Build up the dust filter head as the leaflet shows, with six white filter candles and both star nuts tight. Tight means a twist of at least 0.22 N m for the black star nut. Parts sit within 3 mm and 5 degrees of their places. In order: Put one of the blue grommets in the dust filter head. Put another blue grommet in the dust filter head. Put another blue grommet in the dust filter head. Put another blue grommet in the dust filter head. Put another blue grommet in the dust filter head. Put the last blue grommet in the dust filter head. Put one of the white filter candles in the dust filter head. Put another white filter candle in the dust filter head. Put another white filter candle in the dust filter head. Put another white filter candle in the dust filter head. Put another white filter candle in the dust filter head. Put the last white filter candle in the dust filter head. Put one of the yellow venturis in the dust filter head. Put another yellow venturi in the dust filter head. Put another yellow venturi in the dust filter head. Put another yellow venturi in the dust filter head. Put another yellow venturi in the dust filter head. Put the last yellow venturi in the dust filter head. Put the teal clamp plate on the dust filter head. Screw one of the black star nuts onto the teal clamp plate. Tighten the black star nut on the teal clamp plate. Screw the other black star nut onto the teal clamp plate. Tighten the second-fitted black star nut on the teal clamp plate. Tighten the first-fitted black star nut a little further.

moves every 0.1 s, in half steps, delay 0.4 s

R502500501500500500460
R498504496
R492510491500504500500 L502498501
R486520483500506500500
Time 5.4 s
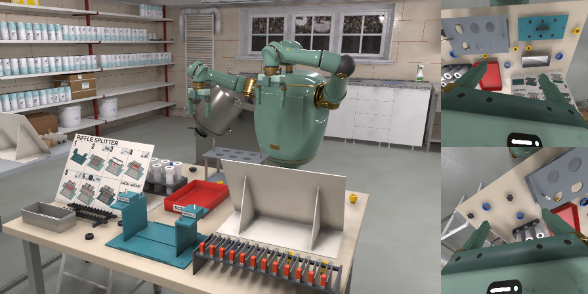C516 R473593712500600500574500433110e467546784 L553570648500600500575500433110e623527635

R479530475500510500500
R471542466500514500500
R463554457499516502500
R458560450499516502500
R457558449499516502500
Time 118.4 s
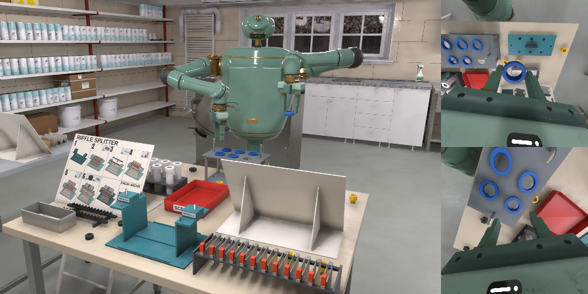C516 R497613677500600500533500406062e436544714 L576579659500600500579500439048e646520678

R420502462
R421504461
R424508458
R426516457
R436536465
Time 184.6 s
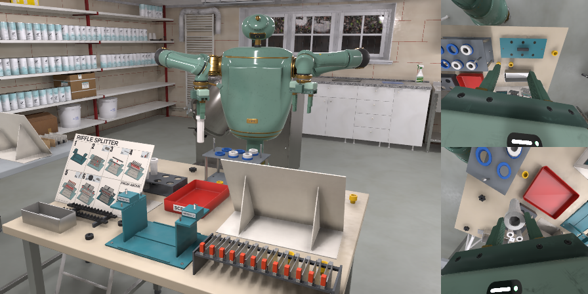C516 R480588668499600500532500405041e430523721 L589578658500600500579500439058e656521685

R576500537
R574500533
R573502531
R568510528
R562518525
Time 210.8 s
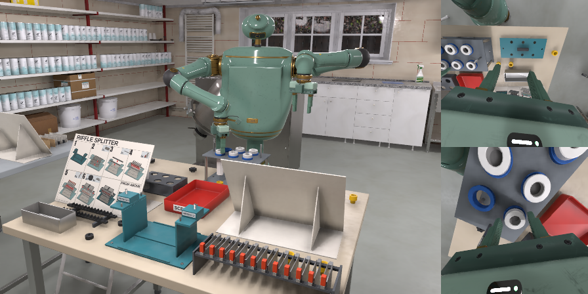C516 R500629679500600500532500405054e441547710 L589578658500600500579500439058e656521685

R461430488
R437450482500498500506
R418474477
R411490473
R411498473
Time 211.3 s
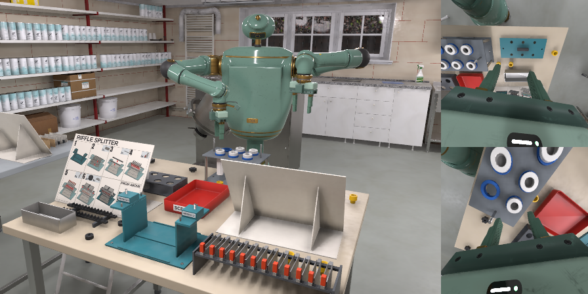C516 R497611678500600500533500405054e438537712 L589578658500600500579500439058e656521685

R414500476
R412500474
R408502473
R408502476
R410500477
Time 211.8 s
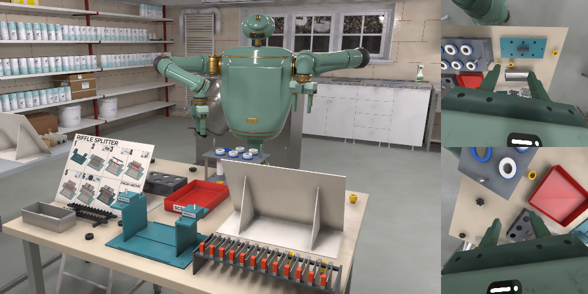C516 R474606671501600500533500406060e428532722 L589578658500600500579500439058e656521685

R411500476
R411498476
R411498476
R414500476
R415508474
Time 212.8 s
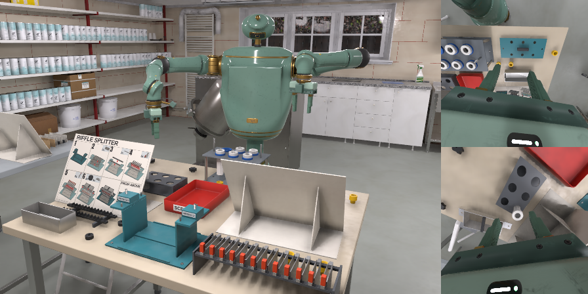C516 R427607657501600500533500406060e424533727 L589578658500600500579500439058e656521685

R498558499
R503544500
R503532500
R503522500
R503510500
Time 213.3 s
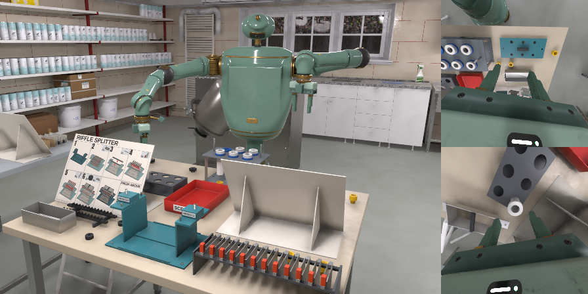C516 R415625654501600500533500406060e430545720 L589578658500600500579500439058e656521685

hold
hold
hold
R498512499
R498524499
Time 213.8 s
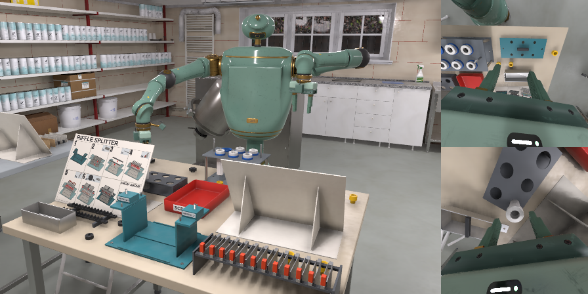C516 R415632653500600500533500406060e433550718 L589578658500600500579500439058e656521685

R500528500
R499526502
R500520500499500502500
R500516500
hold
hold
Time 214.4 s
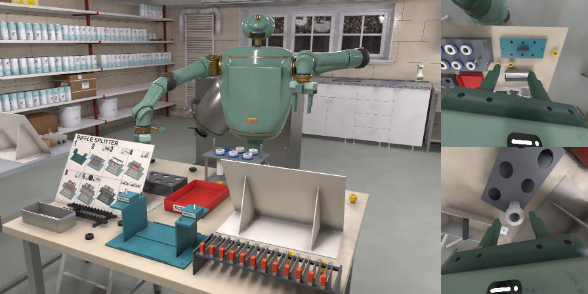C516 R415636653500600500533500406060e435553717 L589578658500600500579500439058e656521685

hold
hold
R499500502500500500495
hold
hold
R502498501500500500495
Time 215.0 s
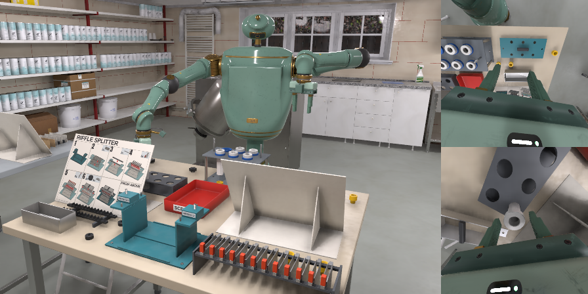C516 R415640653500600500533500406060e437556716 L589578658500600500579500439058e656521685

hold
R500498500500500500495
hold
R500500500500500500495
hold
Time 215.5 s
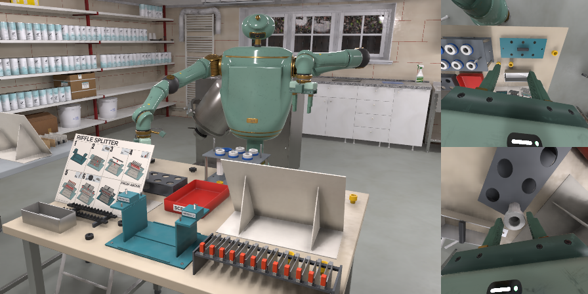C516 R415640653500600500533500406050e437556716 L589578658500600500579500439058e656521685

R502500501500500500495
hold
R499500502500500500495
hold
hold
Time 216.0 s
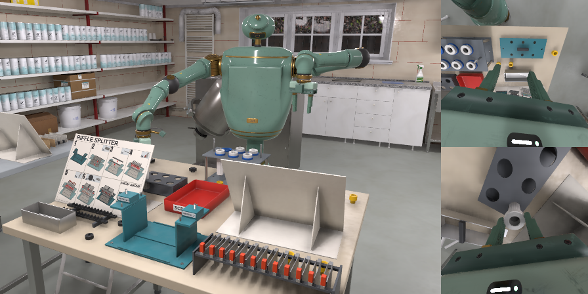C516 R415639653500600500533500406041e437556716 L589578658500600500579500439058e656521685

R502500501500500500504
hold
hold
R500494500
R500488500
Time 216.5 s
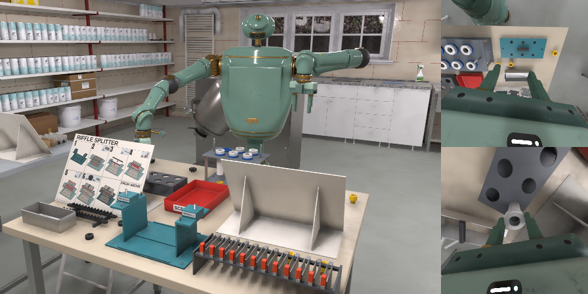C516 R415639653500600500533500406041e437556716 L589578658500600500579500439058e656521685

R502478501
R500470503
R500462503
R502454501
R502446501
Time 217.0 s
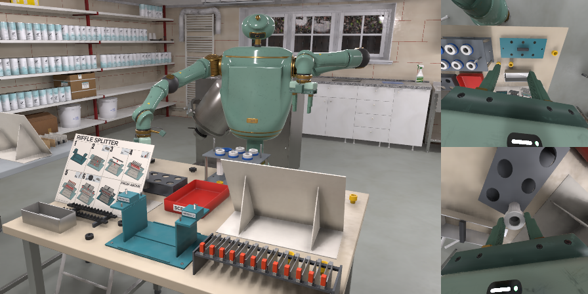C516 R415638653500600500533500406041e436555716 L589578658500600500579500439058e656521685

R502436501
R502428501
R500422503
R502420504
R505418504
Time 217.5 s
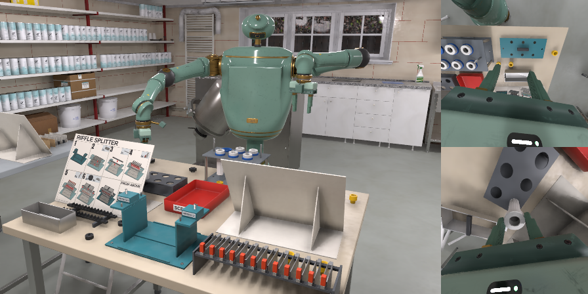C516 R415629653500600500533500406041e431547720 L589578658500600500579500439058e656521685

R510420503
R516424506
R528430513
R540438520
R554450526
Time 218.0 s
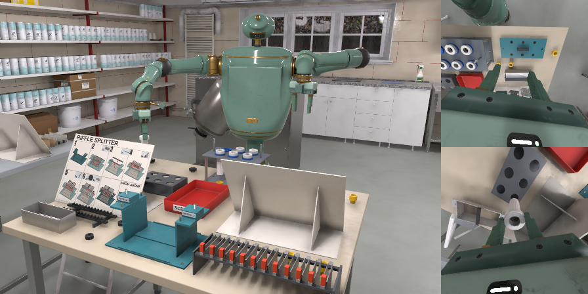C516 R415608654500600499533499406041e426534724 L589578658500600500579500439058e656521685

R562460528
R568474530
R573486534
R576494534
R576498534
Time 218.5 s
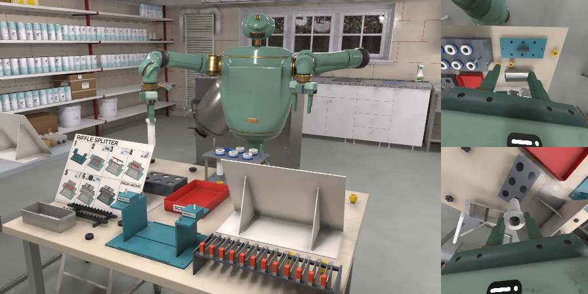C516 R425588658500600499533500406041e423524730 L589578658500600500579500439058e656521685

R574502533
R571502533
R573500534
R572500536
R573498537
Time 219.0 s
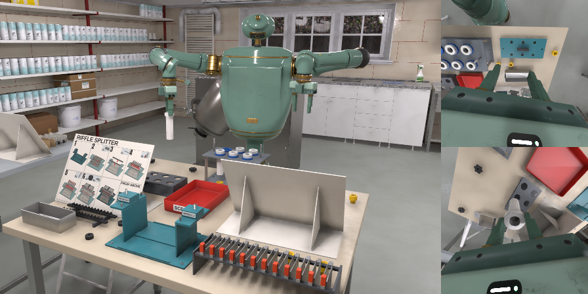C516 R444584667499600499533500406041e421521735 L589578658500600500579500439058e656521685

R574498536501500498500
R574498533
R575498531
R576498534
R574500536
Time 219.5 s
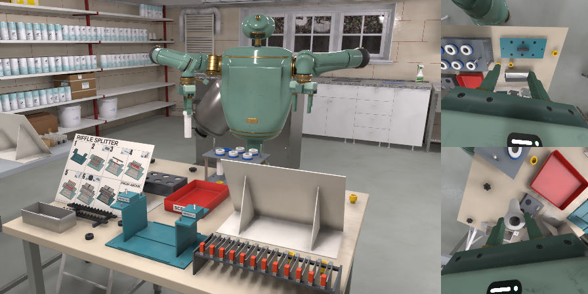C516 R464584676499600499533500406041e421521734 L589578658500600500579500439058e656521685

R573500534e525492466
R574500533
R576502534
R573510531
R564524527
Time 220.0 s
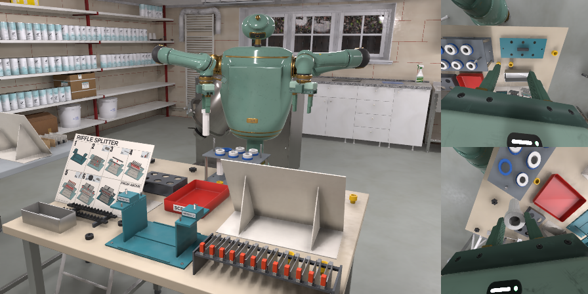C516 R485584685499600500533500406041e426520727 L589578658500600500579500439058e656521685

R547540521
R528548513
R511548506
R503542503
R502534501
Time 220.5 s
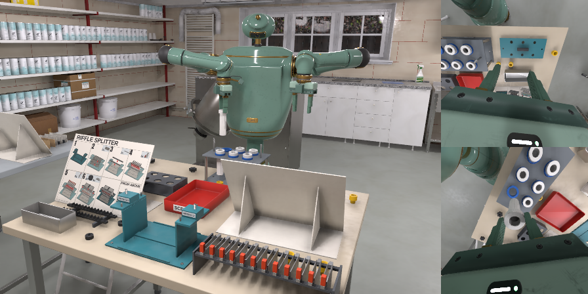C516 R504587694499600500533500406041e436521715 L589578658500600500579500439058e656521685

R501522498
R498514499
R499508502
hold
hold
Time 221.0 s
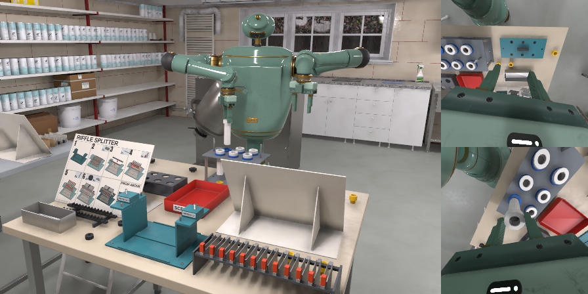C516 R508599696500600500533500406041e439528711 L589578658500600500579500439058e656521685

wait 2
R500500500
R498504499
R497506500
R497508500
R500510500
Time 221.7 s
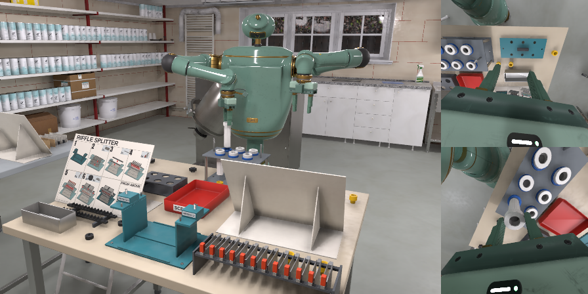C516 R508601695500600500533500406041e439530711 L589578658500600500579500439058e656521685

R500510500
R500510500
R500510500
R499510502
R499512502
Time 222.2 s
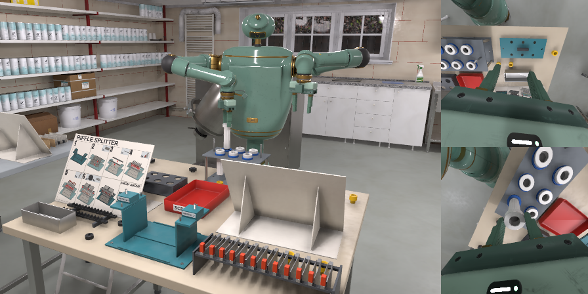C516 R508603695500600500533500406041e439531711 L589578658500600500579500439058e656521685

R499512502
R502510501
R502510501
R499510502
R499508502
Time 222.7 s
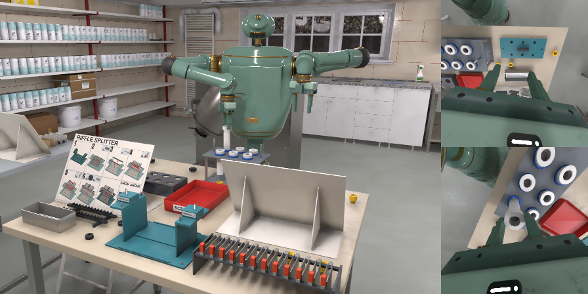C516 R508606695500600500533500406041e439533710 L589578658500600500579500439058e656521685

R499510502
R500512503
R502510501
R500510500
R500510500
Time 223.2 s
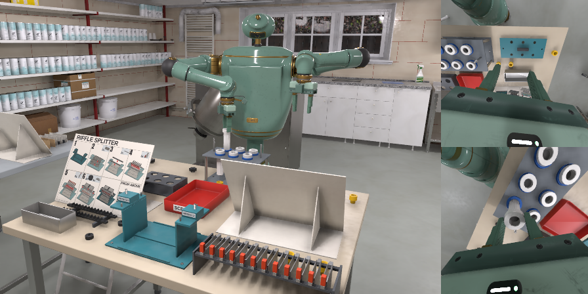C516 R508609695500600500533500406041e440535710 L589578658500600500579500439058e656521685

R500510500
R499510502
R499510502
R499510502
R502510501
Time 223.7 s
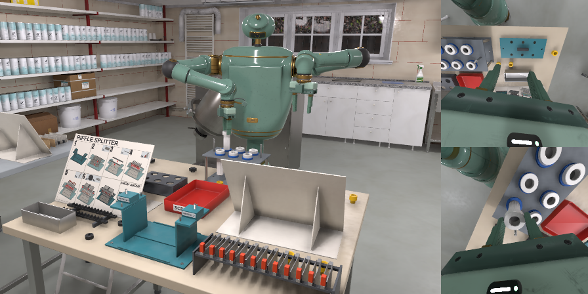C516 R508613695500600500533500406041e440537710 L589578658500600500579500439058e656521685

R502510501
R499510502
R499510502
R500510500
R500510500
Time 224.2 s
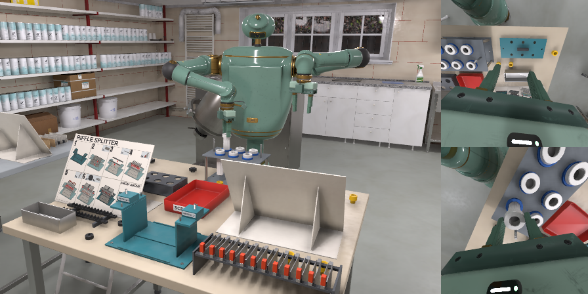C516 R508616695500600500533500406041e440538710 L589578658500600500579500439058e656521685

R502510501
R502510501
R500510500
R500510500
R499510502
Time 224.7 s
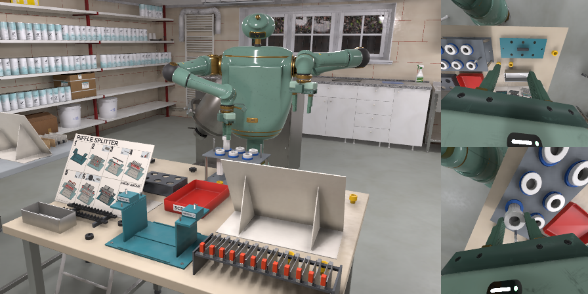C516 R508619695500600500533500406041e441540710 L589578658500600500579500439058e656521685

R499512502
R500512503
R500510503
R500508500
R500510500
